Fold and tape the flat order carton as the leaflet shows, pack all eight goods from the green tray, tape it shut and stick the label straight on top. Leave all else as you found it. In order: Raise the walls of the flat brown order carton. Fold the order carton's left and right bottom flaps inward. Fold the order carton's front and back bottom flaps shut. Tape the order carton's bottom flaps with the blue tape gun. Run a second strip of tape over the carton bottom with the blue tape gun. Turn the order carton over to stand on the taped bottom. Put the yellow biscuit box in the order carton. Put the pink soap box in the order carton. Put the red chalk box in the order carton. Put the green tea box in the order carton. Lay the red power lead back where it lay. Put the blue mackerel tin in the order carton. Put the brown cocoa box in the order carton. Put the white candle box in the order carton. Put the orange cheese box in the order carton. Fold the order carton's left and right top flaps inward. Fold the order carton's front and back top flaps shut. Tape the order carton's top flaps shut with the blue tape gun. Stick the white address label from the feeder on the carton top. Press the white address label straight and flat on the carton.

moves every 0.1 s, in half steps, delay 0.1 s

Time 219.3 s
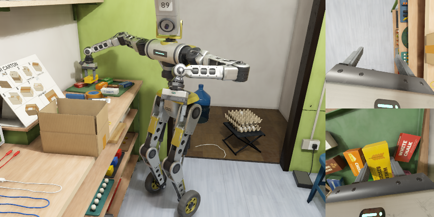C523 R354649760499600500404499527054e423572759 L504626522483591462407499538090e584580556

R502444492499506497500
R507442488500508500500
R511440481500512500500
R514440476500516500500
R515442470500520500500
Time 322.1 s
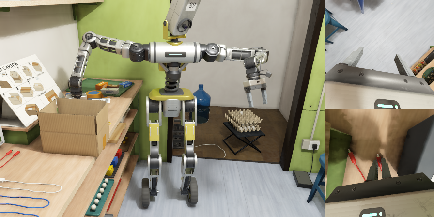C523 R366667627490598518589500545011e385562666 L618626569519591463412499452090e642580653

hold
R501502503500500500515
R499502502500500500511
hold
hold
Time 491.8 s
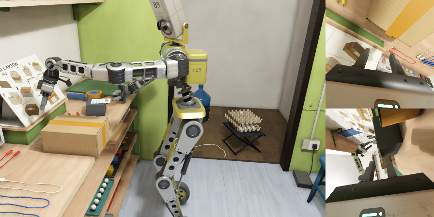C523 R415649655447500415500600500030e500618734 L352622547464593493522502403056e443578539

hold
hold
hold
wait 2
R497500494500500500486
R493500484
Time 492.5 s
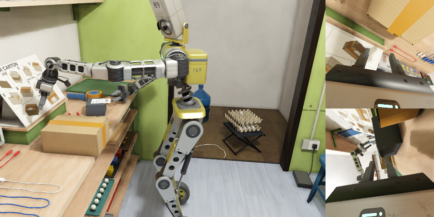C523 R415650654447500415500600500030e500618734 L350623547463593492522500403056e442577543

R489500480
R486502476
R486502476
R489500475
R490500478
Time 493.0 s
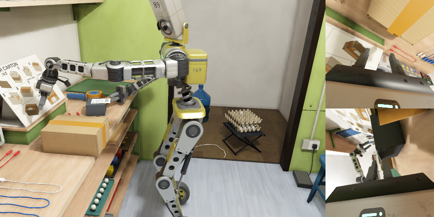C523 R411650648447500415500600500016e496622731 L350623547463593492522500403056e442577543

R490500481
R494500490
hold
hold
R500500500500500500494
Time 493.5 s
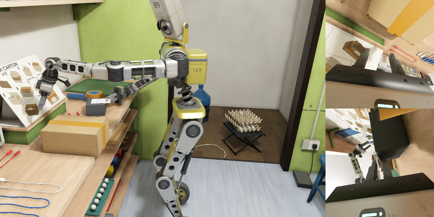C523 R410650645447500415500600500016e494623729 L350623547463593492522500403056e442577543

hold
R500500500500500500497
hold
R500500500500500500497
hold
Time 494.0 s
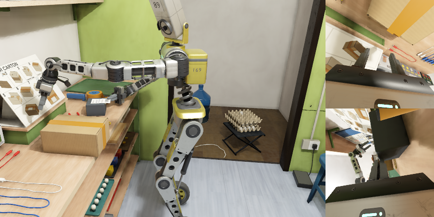C523 R410650645447500415500600500004e494623729 L350623547463593492522500403056e442577543

hold
R502504501
R504502500e511502497
R509500501
R512498503 L500500500
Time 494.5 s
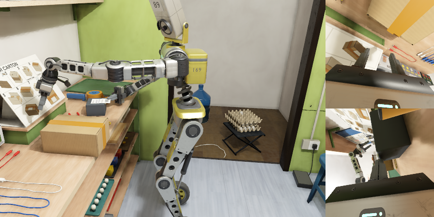C523 R410649645447500415500600500000e495624729 L350623547463593492522500403056e442577543

R515496502
R512494503
R509494501
R509492501
R508492502
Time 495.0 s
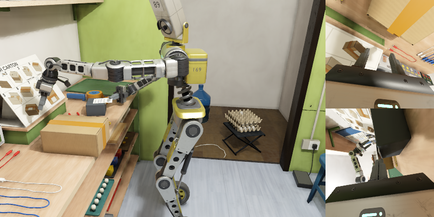C523 R413648645447500415500600500000e498622730 L350623547463593492522500403056e442577543

R508492502
R509492501
R509492501
hold
hold
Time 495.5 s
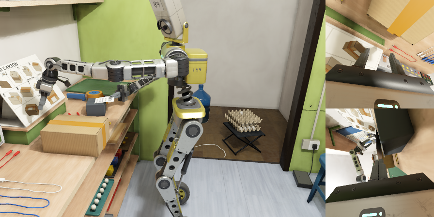C523 R415646646447500415500600500000e499621732 L350623547463593492522500403056e442577543

R500500500
hold
hold
hold
R500490500 L511500502500500496524
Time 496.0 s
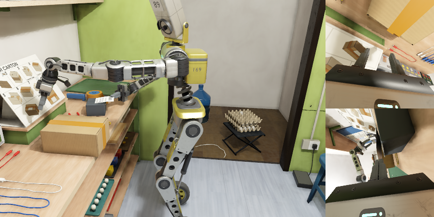C523 R415646646447500415500600500000e499621732 L350623547463593492522500403056e442577543

R500480500 L526498503502502489500
R499468497 L539496504503504483500
R500460496 L549496507504504477500
R499454495 L555496509505504475500
R495450493 L558494508506506473500
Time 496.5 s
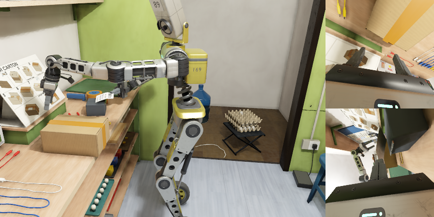C523 R415637645447500415500600500000e498616735 L361622549479598495519499402080e443577539

R494452490 L556496507504506472500
R494458490 L551494508505506475500
R495466493 L542494508505504480500
R496476495 L531496502502502485500
R499488497 L516498500
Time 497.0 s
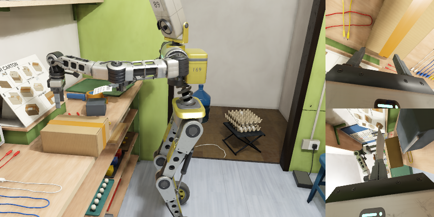C523 R414627643447500415500600500000e495612737 L373620550498600499515500401080e444576537

R500498500 L504500500
R500500500
hold
hold
hold
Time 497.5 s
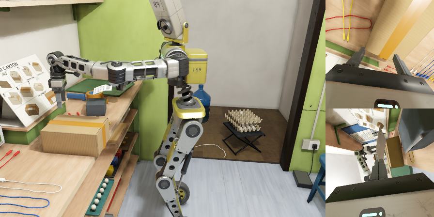C523 R414626643447500415500600500000e495611737 L374620550500600499515499401080e444576536

Re493490505
Re486482508 Le500492500
Re486480508
Re487482506
Re487482506
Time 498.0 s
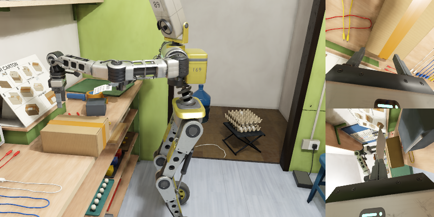C523 R414626642447500415500600500000e492608739 L374620550500600499515499401080e444575536

Re485480505
Re485480505
Re485480505
Re484480504
Re484478504
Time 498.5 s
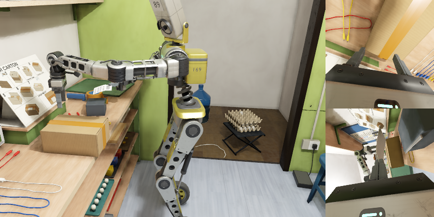C523 R414626643447500415500600500000e488602740 L374620550500600499515499401080e444575536

Re484478504
Re484480504
Re483480502
Re483480502
Re484480500
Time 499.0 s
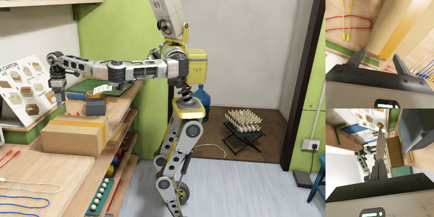C523 R414626643447500415500600500000e483597741 L374620550500600499515499401080e444575536

Re484480500
R498498496
R495496488500502500500e487500495
R493492475498504499500
R492490465498504499500
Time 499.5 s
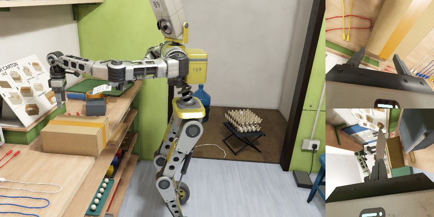C523 R413625641446500416500600500000e480594741 L374620550500600499515499401080e444575536

R491488456499504497500
R488486449498504496500
R486486444495506497500e478550469
R488486437495506497500
R488486433497508498500
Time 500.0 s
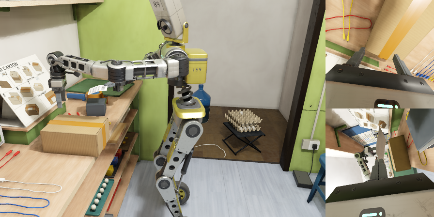C523 R410622627442498418503600496000e475604735 L374620550500600499515499401080e444575536

R486492428498508496500
R487498423496508495500
R490500418496510495500
R494502414496510495500
R498502411496510495500
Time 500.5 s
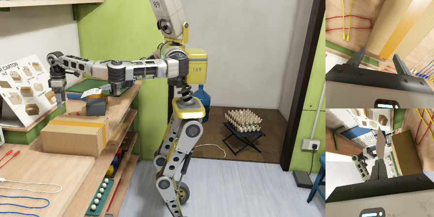C523 R407620606436497423506599492000e460613720 L374620550500600499515499401080e444575536

R502502411494510494500
R504502412494510494500e466528407
R506504413496510495500
R502502416496508495500
R501504418496506495500
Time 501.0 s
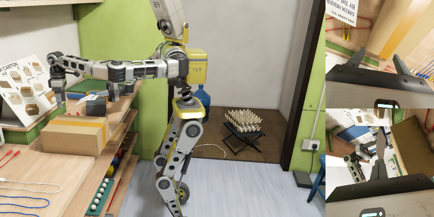C523 R407621579429497430510598486000e450622690 L374620550500600499515499401080e444575536

R498506423498504496500
R495508428499504497500
R495510437e500504431
R496512442498502499500
R494514450
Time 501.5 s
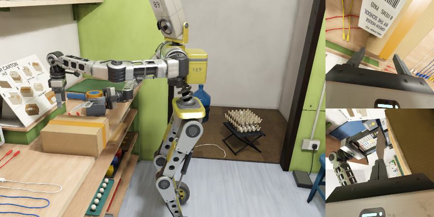C523 R406623561426497432511598484000e449625672 L374620550500600499515499401080e444575536

R496512459
R497510468
R497506477
R498502487e498494487
hold
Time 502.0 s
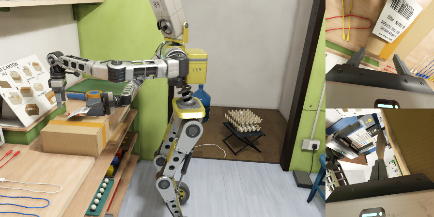C523 R405626552426497433511598483000e451626661 L374620550500600499515499401080e444575536

hold
R499504502498500499500 L503504499501500498464
R498504499496500500500 L507508500
R498506499495500501500 L510512499500502500500
R499506497495498501500 L513514498
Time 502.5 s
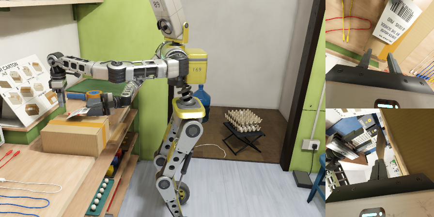C523 R404626552426495433511597481000e452626660 L375622550500600500514499401044e445577534

R498508499496498500500 L515516497
R497510501 L519518499
R498512499497500501500 L520520498
R500514500 L520520498500502500500
R500516500 L519522499
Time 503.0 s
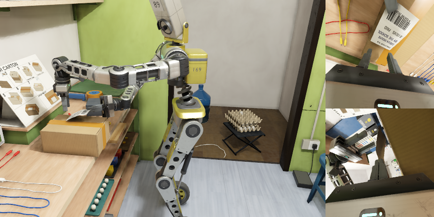C523 R404629552427493432511597478000e453627660 L380626550500600499514499401044e448580529

R500514500 L517520498503502499500
R500514500 L515518497
R500514500 L514514496
R500512500 L512512500
R500508500 L509510501
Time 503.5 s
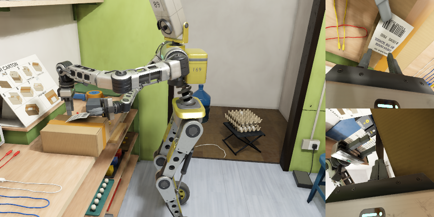C523 R404633552427493432511597478000e454628660 L384631549500600500512500401044e451583523

hold
hold
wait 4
R500498500
hold
hold
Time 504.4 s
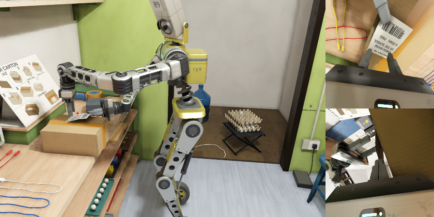C523 R404633552427493432511597478000e455628660 L385632549500600500512500401044e452584522

hold
L499510497498502499500
L499520497497502501500
L497526501
L497524501
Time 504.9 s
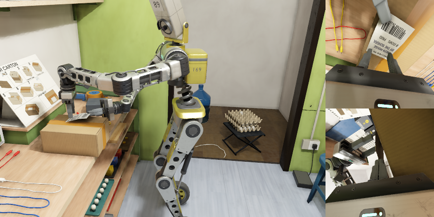C523 R404633552427493432511597478000e455628660 L385635549500600499511499401044e452585523

L497520501
L498514499
L500512500
L500510500
L500508500
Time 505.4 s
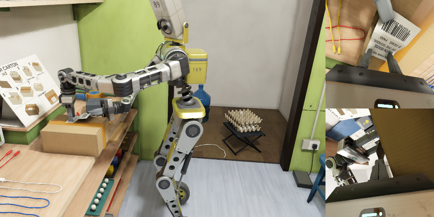C523 R404633552427493432511597478000e455628660 L384639549500600499512499401044e452587523

hold
hold
R501498498500500500514
R500496500500500500508
R503496502
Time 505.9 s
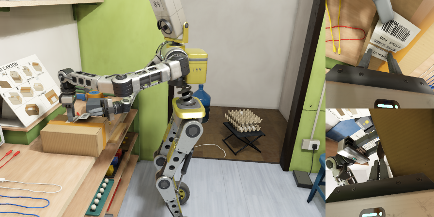C523 R404633552427493432511597478014e455628660 L384639549500600500511500401044e452587523

R504498505
R508500509
R515500513
R522500517e497504521
R522502522
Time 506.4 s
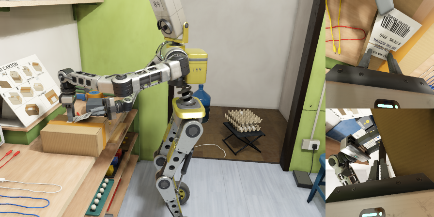C523 R407633554427493432511597478006e455629662 L384639549500600500511500401044e452587523

R523500525
R527500525
R528500528
R528500528
R525498524
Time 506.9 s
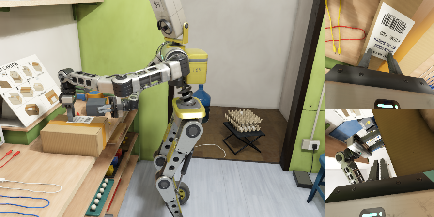C523 R414633561427493432511597478006e456631669 L384639549500600500511500401044e452588523

R520498518
R510500510
hold
hold
hold
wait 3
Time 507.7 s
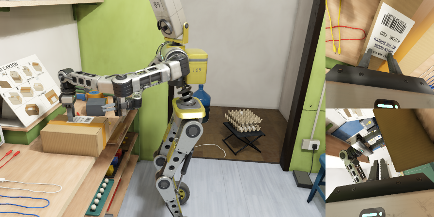C523 R418632564427493433511597478006e458633673 L384639549500600500511500401044e452588523

hold
R501498505500500500540 L501498498
R506496513500500500540 L504492498
R509494521500500500540 L518490497
R512492528500500500525 L533494496
R512488535e498494536 L526508494
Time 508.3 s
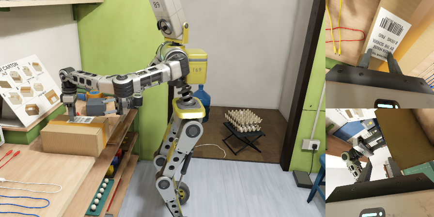C523 R419631568427493432511597478059e458633676 L387638548500600499511499401044e453587522

R512486539 L513516498
R510484543 L502512501
R509484544
R508482546
R507482548 L502506501
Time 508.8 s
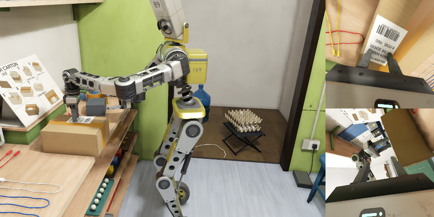C523 R423627579427493432511597478060e458632687 L390639548499600500512500401044e455589518

R503482548 L502498501
R500482548e498478547 L504492500
R499480546 L518490497
R498480540 L533496496
R498482536 L527508497
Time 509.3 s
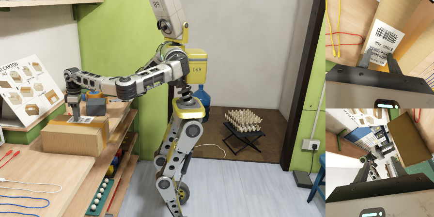C523 R423622592427493432511597478060e459627700 L392638548500600499512499401044e457588517

R496486530 L511516497
R495490525
R494492518
R497496510 L500508500
L500506500
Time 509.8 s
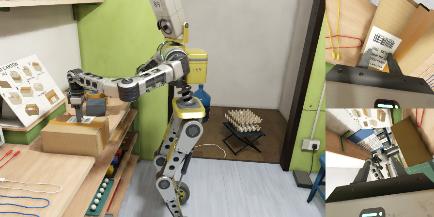C523 R423618599427493432511597478060e460623708 L395639547500600500512500401044e459589514

L501498498
L505492499
L520490498
L532496497e520494477
L524508498
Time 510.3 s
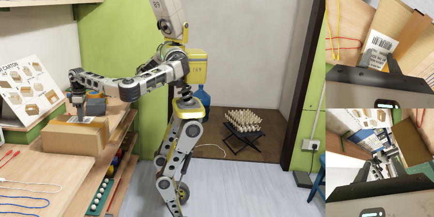C523 R423618599427493433511597478060e460623708 L398638547500600499511499401044e460589513

L510514499
L503512499
hold
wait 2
L503498499
L505492499
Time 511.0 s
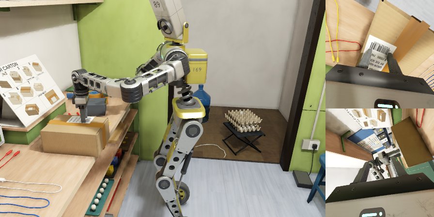C523 R423618599427493433511597478060e460623708 L400639547499600500512500401044e463589510

L518490497
L533496496
L526508494
L511516497
L502512501
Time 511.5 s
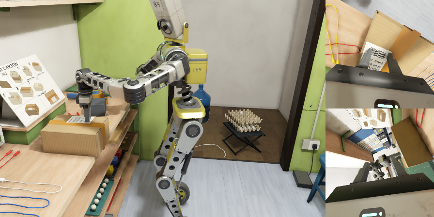C523 R423618599427493432511597478060e460623708 L405639546500600499512499401044e466589507

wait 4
L500506500
hold
L499506497
L499504495
L500504493
L499504490
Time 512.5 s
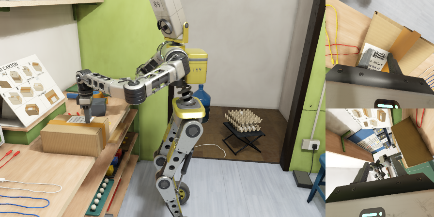C523 R423618599427493433511597478060e460623708 L406639546500600500511500401044e466589507

hold
hold
L500504496
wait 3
L490506506500500500476
L479506513
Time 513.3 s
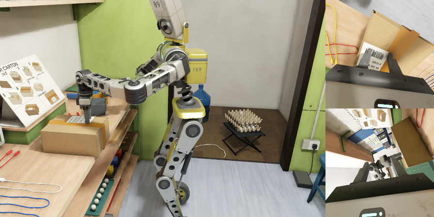C523 R423618599427493433511597478060e460623708 L406639545500600500512500401044e467589506

L473506515
L472506512
L473506507
L472506505
L473506503
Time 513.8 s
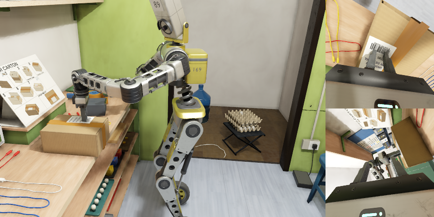C523 R423618599427493433511597478060e460623708 L399639547500600500512500401020e461589512

L473506503
L473506503
L471506502
L472506500
L472506500
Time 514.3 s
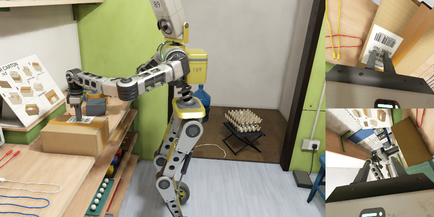C523 R423618599427493433511597478060e460623708 L393639548500600500512500401020e457589516

L471508502
L472508505
L470508504
L474508501
L482508499
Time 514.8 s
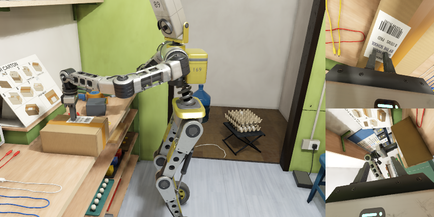C523 R423618599427493433511597478060e460623708 L386639549500600500511500401020e452588523

L491508499
hold
hold
L501490498500500500540
L505474499500500500540
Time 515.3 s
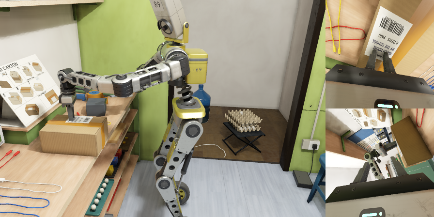C523 R423618599427493433511597478060e460623708 L384639549500600500511500401031e452588523

L514466496499500502540
L524470495500500504524
L534474489499502509500e535490451
L547478483501506514500
L561480478501508522500
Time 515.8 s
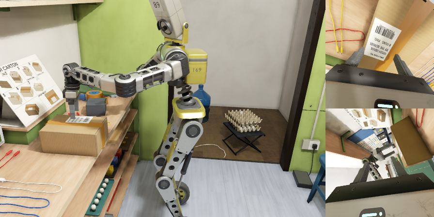C523 R423619599427493432511597478060e460623708 L390632547495600499510500401084e456585517

L572484475501510526500
L574488471500512528500
L575494469499512530500
L578502469501510531500
L582508469502512533500
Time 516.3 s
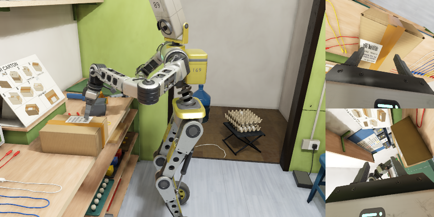C523 R423618599427493432511597478060e460623708 L412629538466594501499501400084e488584493

L584516470502512533500
L578522473501512531500
L558528480499510525500
L537532487501508519500
L517540494500506512500
